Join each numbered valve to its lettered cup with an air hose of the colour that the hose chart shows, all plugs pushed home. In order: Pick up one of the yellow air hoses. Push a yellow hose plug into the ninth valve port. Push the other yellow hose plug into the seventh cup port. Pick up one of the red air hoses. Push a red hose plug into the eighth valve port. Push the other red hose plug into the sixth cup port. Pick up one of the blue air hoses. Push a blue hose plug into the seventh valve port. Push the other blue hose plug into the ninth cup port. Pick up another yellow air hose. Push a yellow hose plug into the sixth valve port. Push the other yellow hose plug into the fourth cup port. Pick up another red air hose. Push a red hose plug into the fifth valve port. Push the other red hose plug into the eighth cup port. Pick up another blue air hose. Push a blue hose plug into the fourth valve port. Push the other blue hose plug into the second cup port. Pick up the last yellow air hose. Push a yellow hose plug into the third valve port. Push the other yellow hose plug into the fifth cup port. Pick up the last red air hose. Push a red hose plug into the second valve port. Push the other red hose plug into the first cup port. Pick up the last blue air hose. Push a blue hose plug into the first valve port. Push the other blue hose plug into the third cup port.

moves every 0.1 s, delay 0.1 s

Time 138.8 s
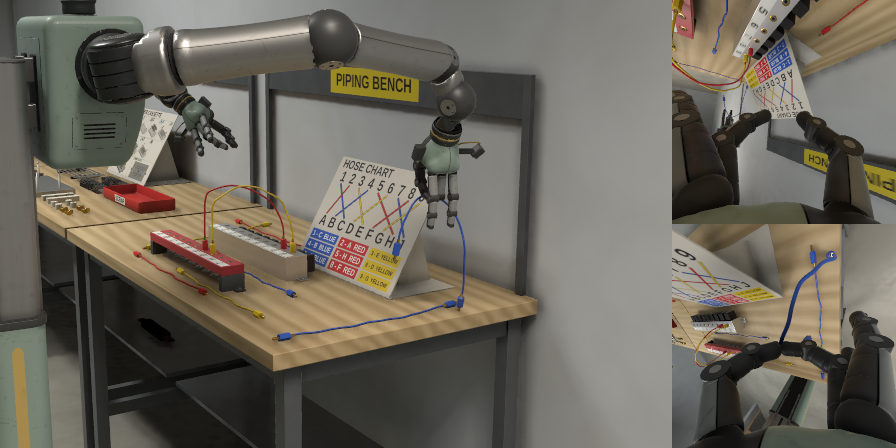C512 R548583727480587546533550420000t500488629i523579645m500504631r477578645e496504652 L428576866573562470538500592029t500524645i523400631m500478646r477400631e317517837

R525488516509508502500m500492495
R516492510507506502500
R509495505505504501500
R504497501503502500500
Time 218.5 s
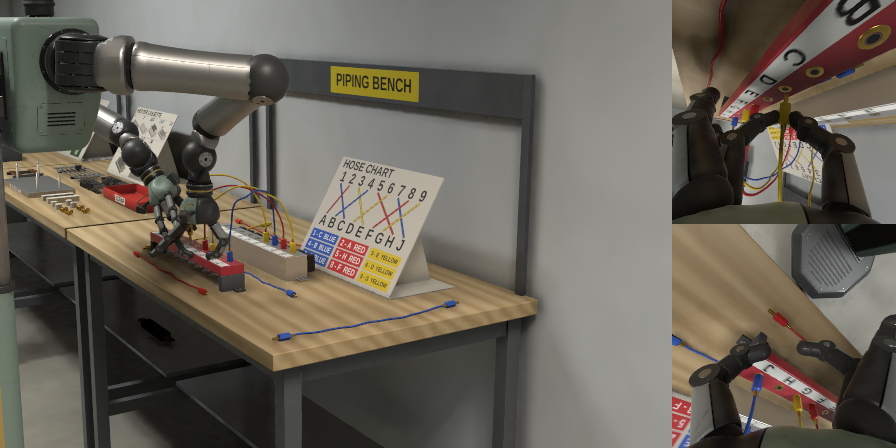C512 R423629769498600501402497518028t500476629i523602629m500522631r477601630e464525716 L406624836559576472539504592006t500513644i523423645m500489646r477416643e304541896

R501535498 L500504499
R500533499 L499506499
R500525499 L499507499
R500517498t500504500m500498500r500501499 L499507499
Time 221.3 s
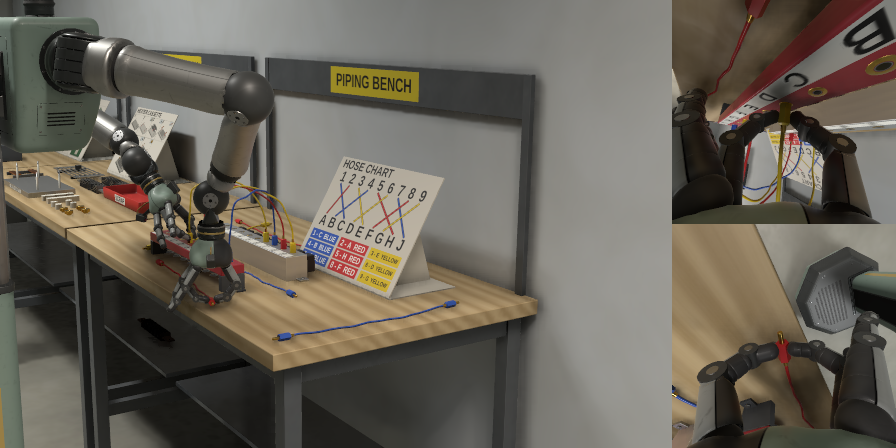C512 R434646738497600499404497474008t500486629i523587641m500511630r477582643e456531679 L406630836559575471539504592009t500515644i523412640m500488646r477407637e306544896

R506503480500487500500i500509493m500499499r500509495 Li500506503r500502501
R505504485500490500500i500504497r500505497 Lt500494498i500506503m500510496
R503504492500494500500t500501500i500498501m500499500r500499501 Lt500495498i500505502m500508497r500498499
R500503496t500499500i500496503m500501500r500494503 Lt500496499i500502501m500506498r500496497
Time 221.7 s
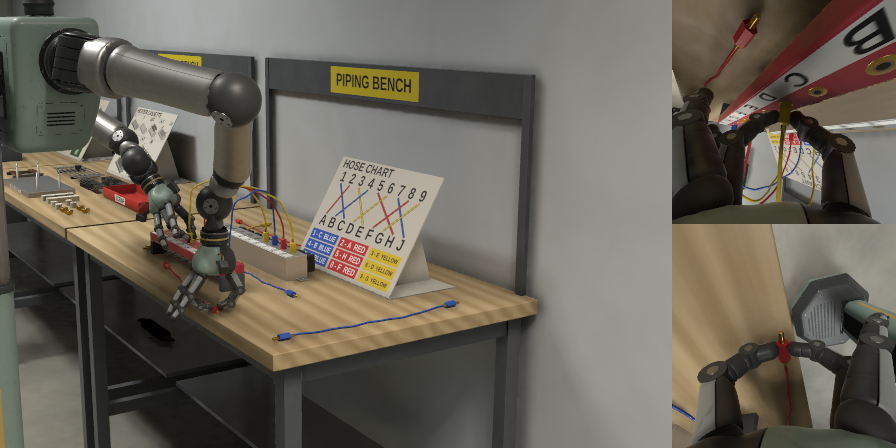C512 R436647731498600499410498457008t500485629i523593637m500512630r477591638e454530673 L406629836559576472539504592008t500514644i523418643m500488646r477414642e306543896

Lt500497499i500498499m500505499r500494496
Rt500498500m500501500r500497502 Li500494497m500504499r500494496
R499497500t500498500i500501499m500502500 Lt500498499i500493496r500493495
R500493500t500496500m500503500 Li500492496m500503499r500494495
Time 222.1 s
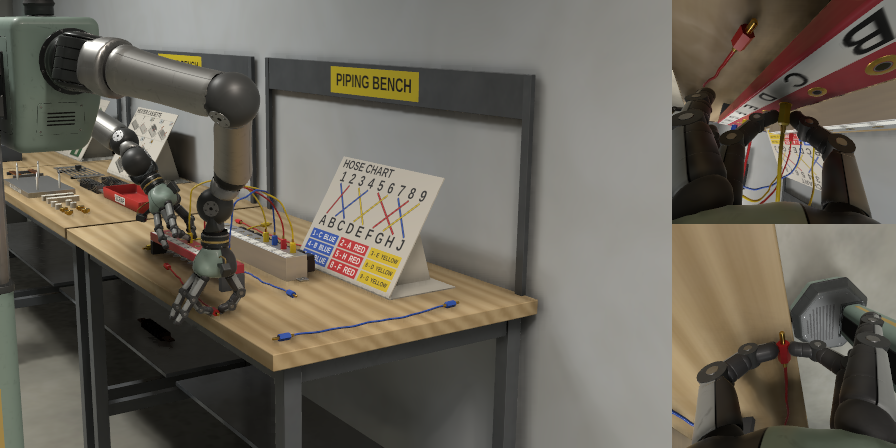C512 R436648730498600499410497456010t500485629i523588640m500512630r477585641e453531673 L406629836559576471539504592009t500514644i523418643m500488646r477411640e306543896

R499485501t500494500i500505496m500507500r500505497 Lt500499500i500493496r500495496
R498478502i500506496r500511493 Li500494496r500495496
R497474503i500512491r500512491 Lt500497499i500497498m500505498
R497474504i500509493m500502501r500510492 Li500499500
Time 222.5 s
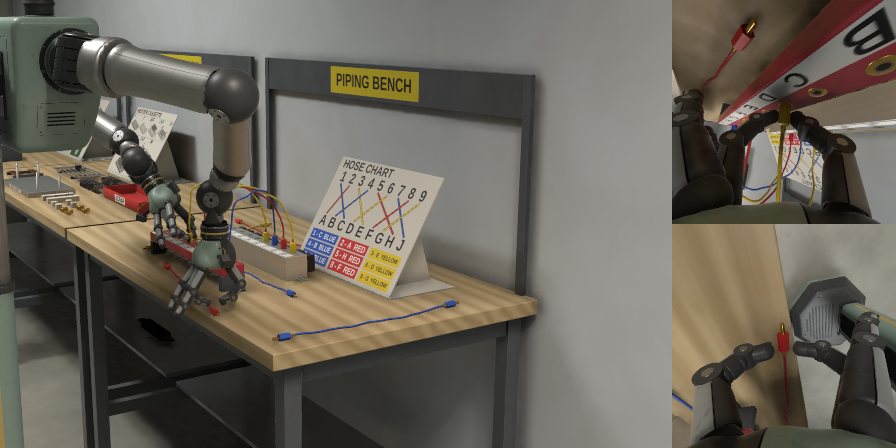C512 R436642730498600499410497456021t500480629i523588641m500518630r477590639e453528671 L406630836559576471539504592010t500515645i523409638m500488646r477408638e306544896

R497479504i500506496r500507494 Lm500504499
R498486503i500509492r500505496 Lt500496499i500502501r500497498
R499493501r500503497 Li500501500m500505498r500498499
Ri500507494 Li500501500r500499499
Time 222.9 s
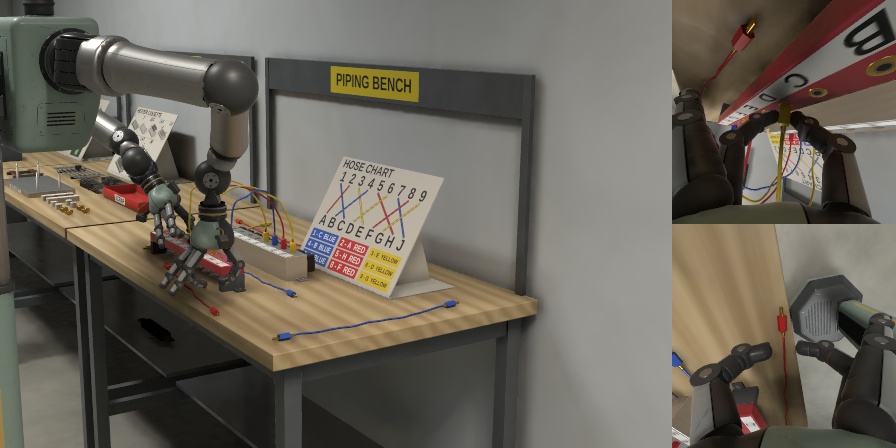C512 R435633732498600499410498456024t500478629i523596635m500520631r477600631e453525670 L406630836559576471539504592010t500515644i523408638m500488646r477406637e306544896

Rr500501499 Lt500497499i500502501
Lm500504499
Li500501501r500497498
hold
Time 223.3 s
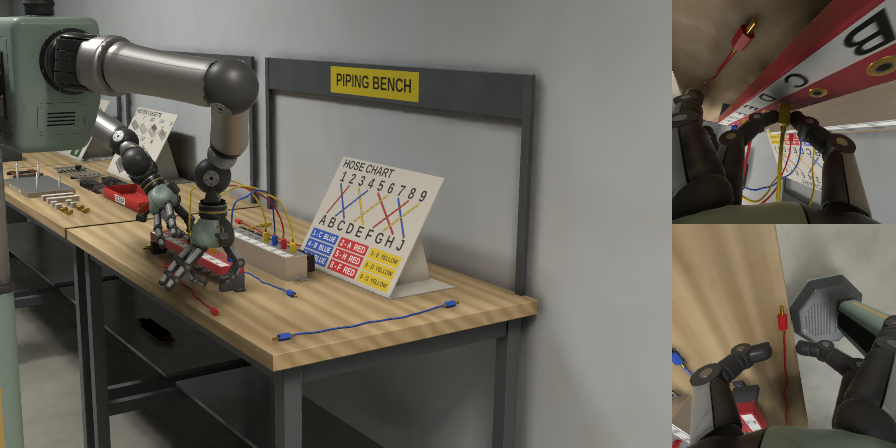C512 R435633732498600499410497456024t500478629i523603629m500520631r477602629e453525670 L406630836559576472539504592010t500515644i523410639m500488646r477408638e306544896

hold
Li500499500r500498498
Lt500498499i500499499m500503499r500498499
R499499501 Li500498499r500498498
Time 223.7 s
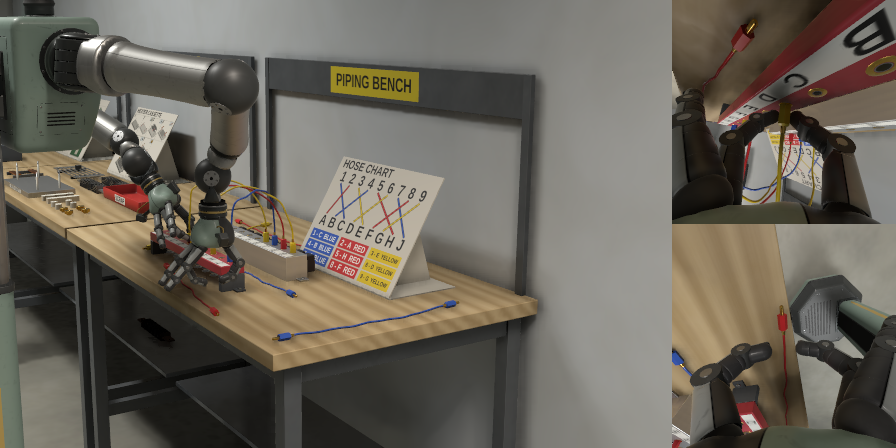C512 R435633732498600499410497456024t500478629i523603629m500520631r477602629e453525670 L406630836559576472539504592010t500515644i523409638m500488646r477406637e306544896

Li500497498
Lt500496499i500499499m500504499r500499499
Li500497498m500506498r500504503
Lt500495499i500498498r500506504
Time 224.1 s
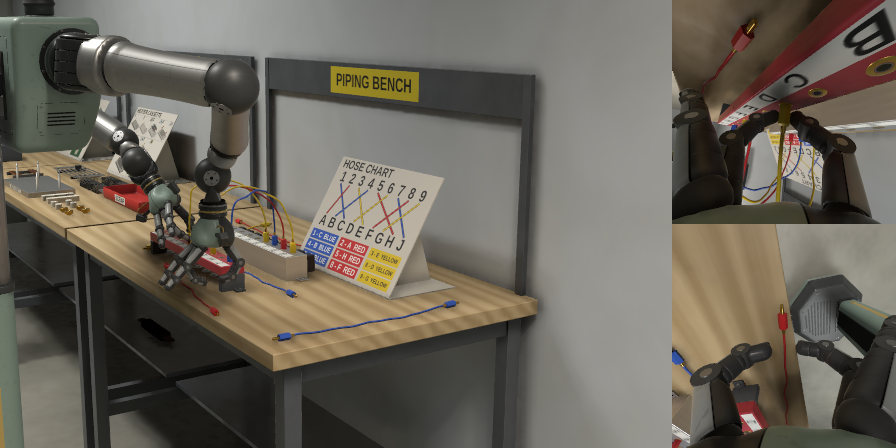C512 R435632732498600499410497456024t500478629i523603629m500520631r477602629e453525671 L406630836559576471539504592010t500515644i523409638m500488646r477404635e306544896

R499500500t500502500m500498500 Lt500497499i500498498m500505499r500504503
R497502505i500499501m500497499r500499501 Lt500499500i500500501m500501500r500498499
R493505511t500504498i500496503m500494497r500497503e509503517 Lt500501500m500499500r500496497
R489510521t500499500i500499500m500499500r500501500e515506531
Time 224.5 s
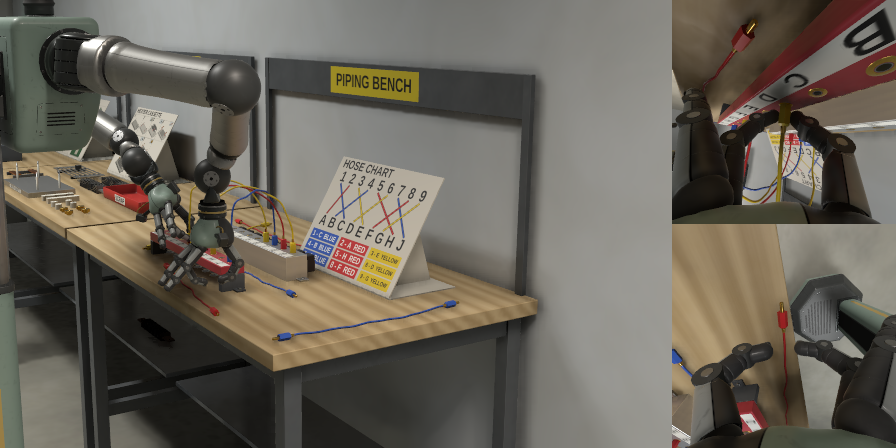C512 R434633734498600499410497456021t500479629i523603629m500518630r477602629e454525672 L406630836559576472539504592010t500515645i523410639m500488647r477406637e306544896

R485514531t500500501i500501499m500501501e518512542 Lt500501500i500500501m500499500r500499499
R481517539t500500501e517518553 L497497501t500501500i500502502m500498500r500500499
R479518542501500500500e511521557 L494492503t500503500i500501501m500497500r500500499
R480519537e506520550 L490485506500501500500t500507500i500496497m500493500r500498499
